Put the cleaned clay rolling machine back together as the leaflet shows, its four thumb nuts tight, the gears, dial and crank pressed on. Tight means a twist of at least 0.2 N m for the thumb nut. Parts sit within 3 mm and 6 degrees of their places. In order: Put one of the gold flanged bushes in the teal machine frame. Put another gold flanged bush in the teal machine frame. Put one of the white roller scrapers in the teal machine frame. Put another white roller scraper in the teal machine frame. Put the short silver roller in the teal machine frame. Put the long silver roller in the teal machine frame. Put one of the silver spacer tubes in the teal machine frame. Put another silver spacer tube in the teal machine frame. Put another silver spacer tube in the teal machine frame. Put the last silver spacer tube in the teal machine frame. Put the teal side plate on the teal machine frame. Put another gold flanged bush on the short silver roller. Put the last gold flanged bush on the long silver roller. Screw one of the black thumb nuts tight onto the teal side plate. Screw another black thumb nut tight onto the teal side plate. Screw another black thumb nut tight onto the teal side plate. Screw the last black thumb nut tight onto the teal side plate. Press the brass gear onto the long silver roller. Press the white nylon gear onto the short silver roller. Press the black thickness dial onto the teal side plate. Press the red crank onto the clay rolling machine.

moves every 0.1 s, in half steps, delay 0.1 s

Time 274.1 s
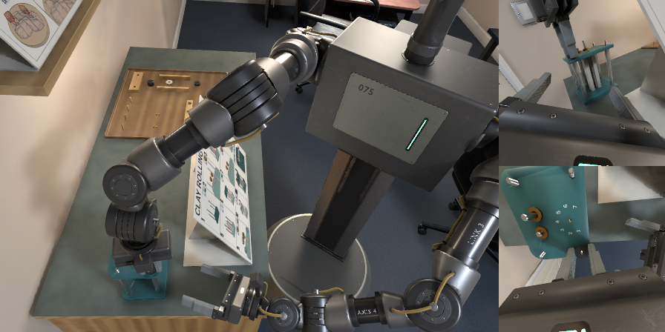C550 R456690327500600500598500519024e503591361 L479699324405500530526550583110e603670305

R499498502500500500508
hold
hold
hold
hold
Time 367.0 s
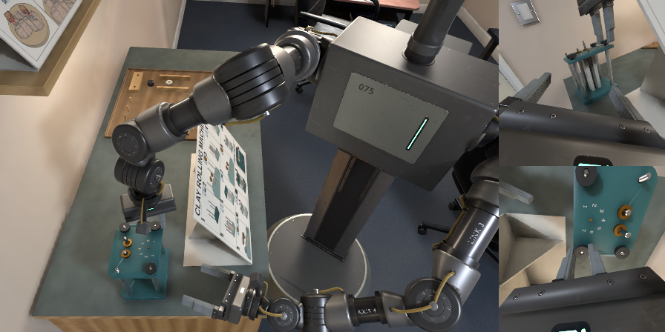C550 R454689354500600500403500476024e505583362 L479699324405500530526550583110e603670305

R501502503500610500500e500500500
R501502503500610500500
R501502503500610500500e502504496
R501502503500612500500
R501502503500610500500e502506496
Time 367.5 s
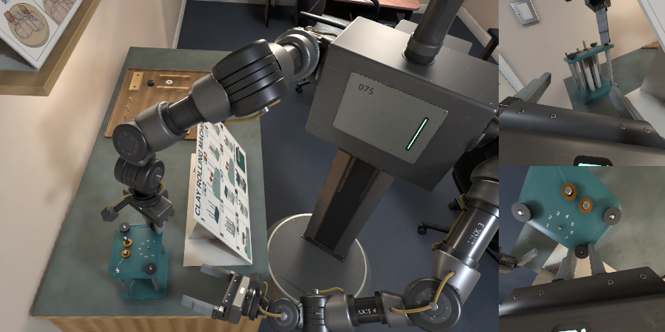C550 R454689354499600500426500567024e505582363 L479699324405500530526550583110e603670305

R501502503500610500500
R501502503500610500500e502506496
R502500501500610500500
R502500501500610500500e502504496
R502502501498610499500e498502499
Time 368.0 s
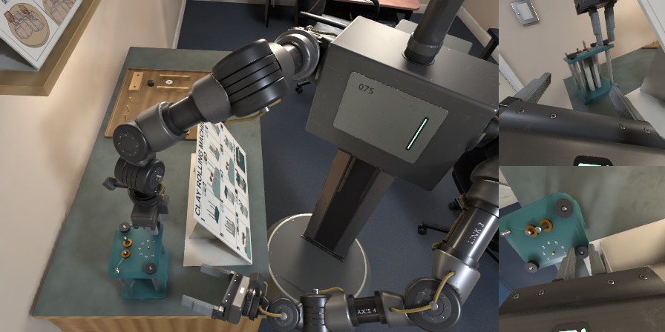C550 R454689354499600500515500599024e505582363 L479699324405500530526550583110e603670305

R502502501500610500500e501506498
R502502501500610500500e497502501
R502502501498610499500e500504500
R500502500498610499500
R500500500500604500500
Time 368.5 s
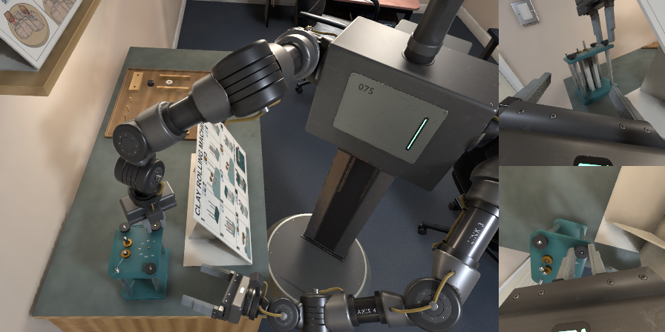C550 R454689354500600500590500543024e505582363 L479699324405500531526550583110e603670305

R500500500500582500500
R500500500500554500500
R500500500500526500500
hold
hold
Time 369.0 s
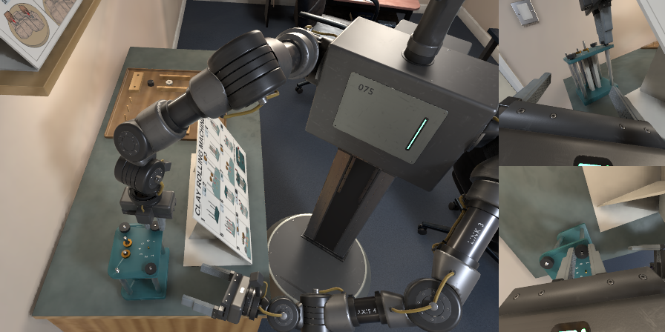C550 R454689354500600500600500491024e503580365 L479699324405500531526550583110e603670305

R500500500500500500515
R500500500500500500508
hold
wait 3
R500500500500496500500
R500500500500484500500
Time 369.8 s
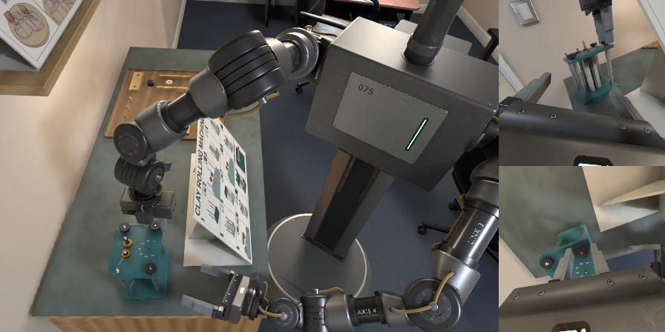C550 R454689354500600500600500491032e503580365 L479699324405500530526550583110e603670305

R502500501500468500500
R502500501500436500500
R500500500500408500500
R500500500500394500500
R500498500500390500500
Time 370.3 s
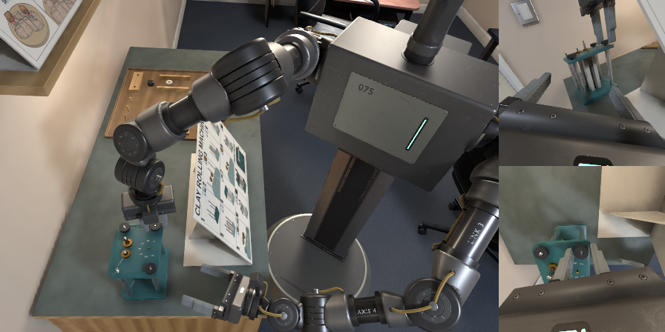C550 R454689354500600500594500533032e505583363 L479699324405500530526550583110e603670305

R500500500500390500500
R500500500500388500500
R500500500500390500500
R500500500500390500500
R502500501500390500500e507516490
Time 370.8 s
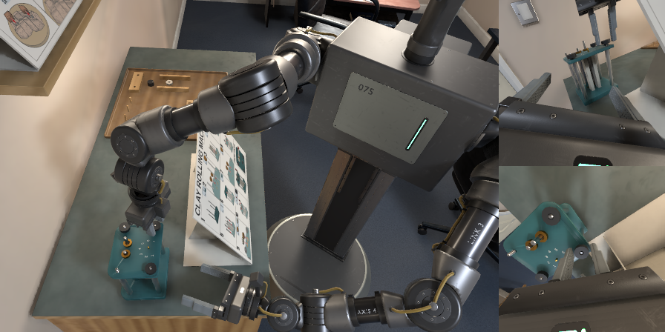C550 R454689354500600500525500597032e508589359 L479699324405500530526550583110e603670305

R502500501500390500500
R499500502500390500500
R500502500500390500500
R500500500500390500500
R500500500500390500500e507518494
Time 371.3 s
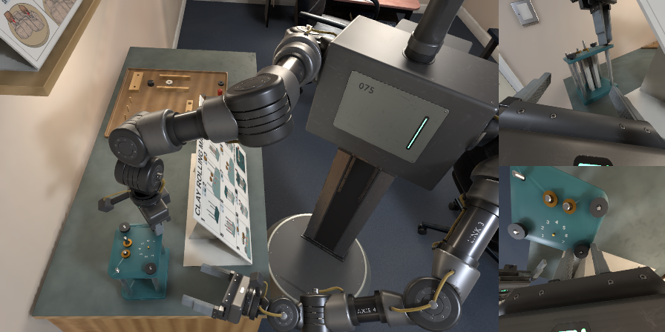C550 R454689354500600500433500574032e510594357 L479699324405500530526550583110e602670305

R500500500500390500500e500500500
R500498500500392500500
R499498502500390500500e499496502
R502502501500390500500e499498502
R500498500500390500500
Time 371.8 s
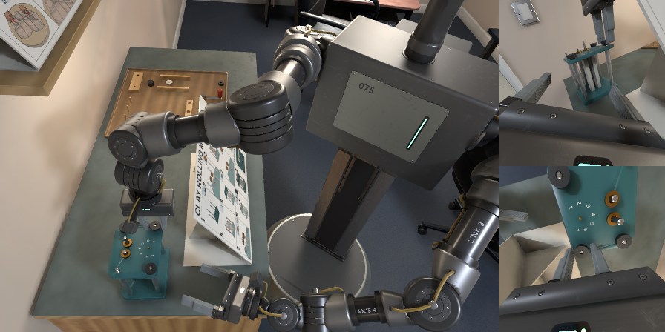C550 R454689354500600500401500486032e511596356 L479699324405500531526550583110e602670305

R502498501500390500500e500500500
R502500501500390500500
R500500500500390500500e499496502
R500502500502390501500e499496502
R500500500500390500500
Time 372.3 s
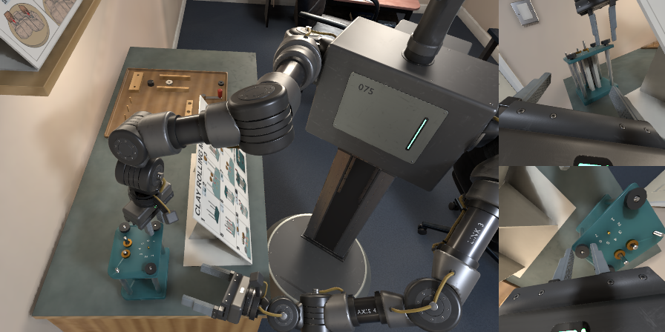C550 R454689354500600500457500410032e511596356 L479699324405500531526550583110e603670305

R500500500500388500500e500498500
R500500500500390500500
R500498500500390500500e501502498
R502500501502394501500e500500500
R500498500500418500500
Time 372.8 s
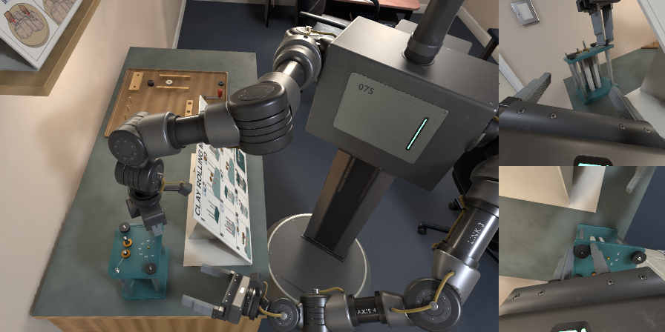C550 R454689354500600500551500414032e511597356 L479699324405500530526550583110e603670305

R500500500500448500500
R500500500500476500500
hold
hold
R500500500500500500468
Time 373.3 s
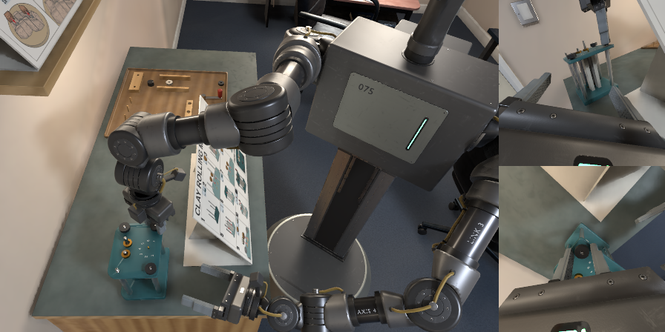C550 R454689354500600500582500443032e511597356 L479699324405500530526550583110e603670305

hold
hold
hold
R500500500500502500500
R500500500500514500500
R500500500500534500500
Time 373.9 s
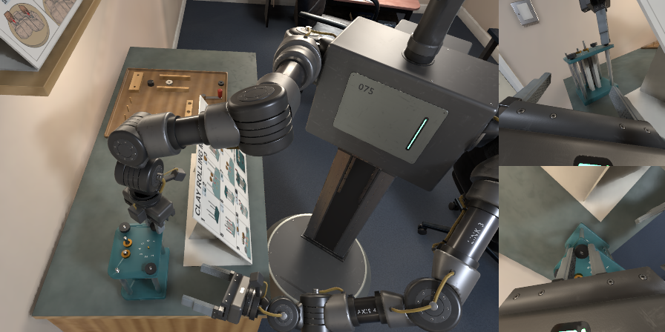C550 R454689354500600500582500443024e511597356 L479699324405500530526550583110e603670305

R499500502500564500500e496484505
R499502502500592500500
R500502500500608500500
R500502500500610500500e493476510
R500500500500610500500
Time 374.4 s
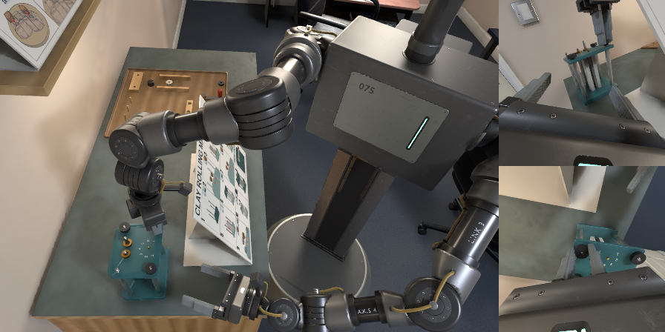C550 R454689354500600500534500406024e510594357 L479699324405500530526550583110e602670305

R500500500500610500500
R500500500500610500500
R500500500500610500500e490476513
R502500501498610499500
R501500503498610499500
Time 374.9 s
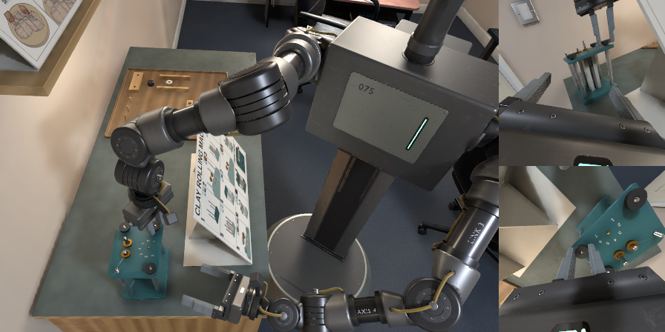C550 R454689354500600500440500420024e508588360 L479699324405500531526550583110e603670305

R499500502500610500500
R500500500500610500500e487478514
R500500500500612500500e492488508
R500500500500610500500
R500500500500610500500e501502498
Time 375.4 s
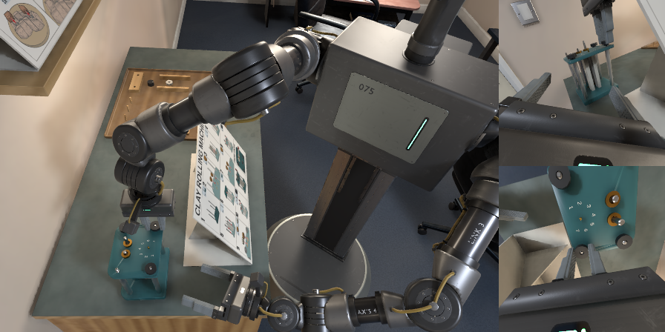C550 R454689354500600500400500505024e505583363 L479699324405500530526550583110e603670305

R500500500500608500500
R500500500500610500500e501504498
R499500502500610500500
R499500502500610500500e503504497
R499500502500610500500
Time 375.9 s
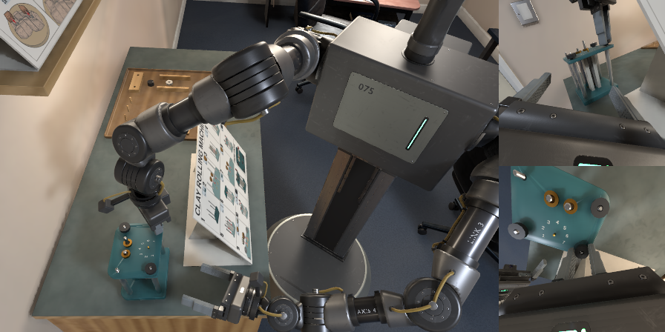C550 R454689354500600500448500585024e505583363 L479699324405500531526550583110e603670305

R499500502500610500500e503502497
R500500500500610500500
R500500500500610500500e503502499
R499500502500610500500e503502499
R499500502500610500500e504504495
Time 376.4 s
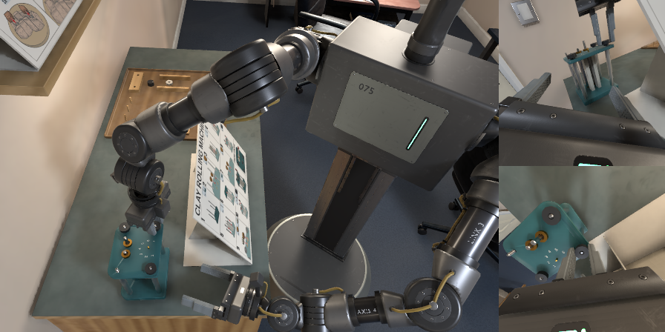C550 R454689354500600500543500590024e505583363 L479699324405500531526550583110e603670305

R499500502500610500500
R499500502500610500500
R499500502500606500500
R500500500500582500500
R500500500500552500500
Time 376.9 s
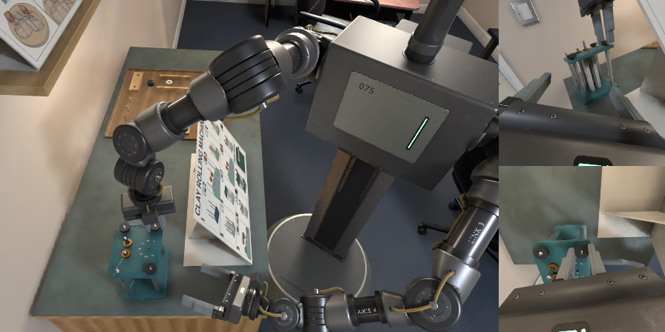C550 R454689354500600500599500516024e503581364 L479699324405500530526550583110e602670305

R500500500500524500500
hold
hold
R500500500500500500515
R500500500500500500508
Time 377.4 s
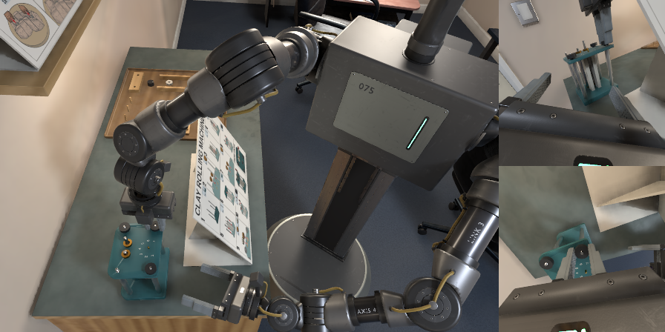C550 R454689354500600500600500492024e503580365 L479699324405500531526550583110e602670305

hold
hold
R502498501
hold
R500500500500498500500
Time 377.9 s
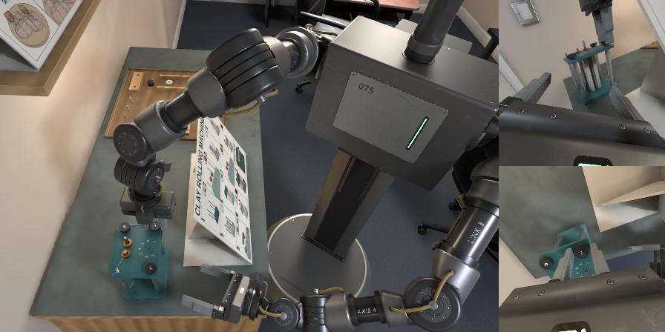C550 R454689354500600500600500492032e503580365 L479699324405500531526550583110e602670305

R500500500500486500500
R499500502500468500500
R500500500500436500500
R502500501500408500500
R500500500499392502500
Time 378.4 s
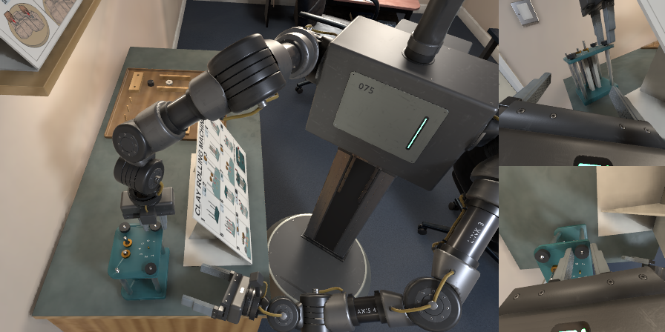C550 R454689354500600500597500524032e504581364 L479699324405500530526550583110e602670305

R500498500500390500500
R500500500500392500500
R500500500500390500500
R500502500500390500500e508518491
R500500500500390500500
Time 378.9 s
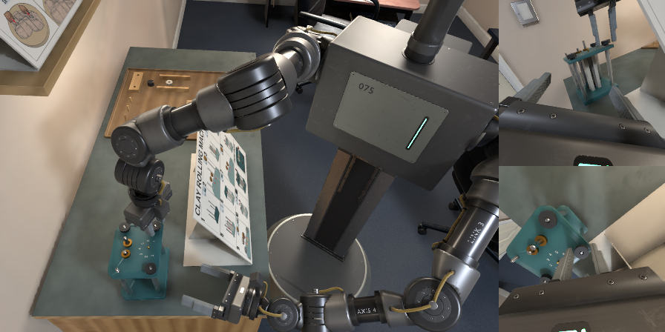C550 R454689354500600500534500594032e507587360 L479699324405500530526550583110e602670305

R500500500500388500500
R500500500500390500500
R500500500500390500500
R502500501500392500500
R500500500500390500500
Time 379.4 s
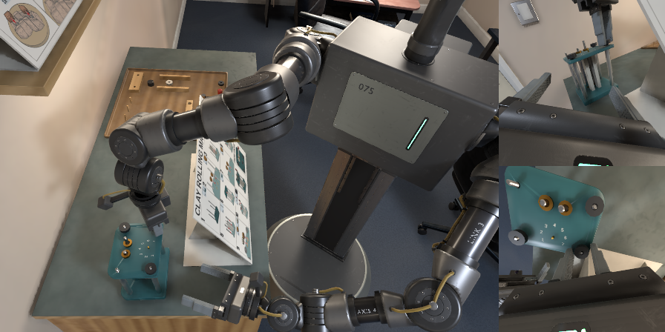C550 R454689354500600500441500581032e509592358 L479699324405500530526550583110e603670305

R500500500500388500500e505516493
R500500500500390500500
R502500501500390500500e500500500
R502500501500392500500
R500498500500390500500e498492504
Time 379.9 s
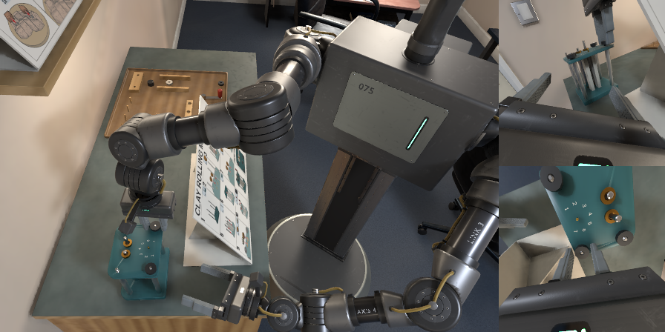C550 R454689354500600500400500495032e511596356 L479699324405500531526550583110e602670305

R499500502500390500500
R499498502500390500500e500500500
R502500501500390500500e500498500
R500500500500390500500
R500500500500390500500e499498502
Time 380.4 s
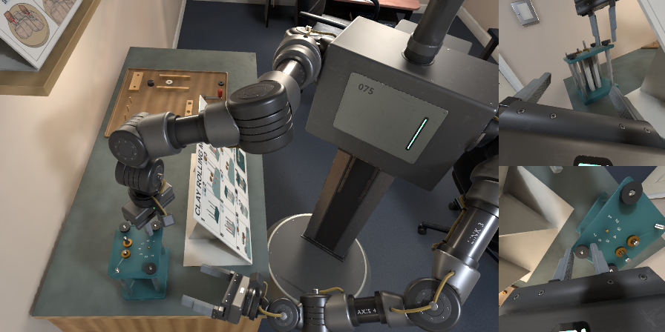C550 R454689354500600499448499414032e511596356 L479699324405500530526550583110e603670305

R502500501500390500500e500498500
R500498500500390500500e499494502
R499500502502390501500e500498500
R500500500502390501500
R500500500500396500500
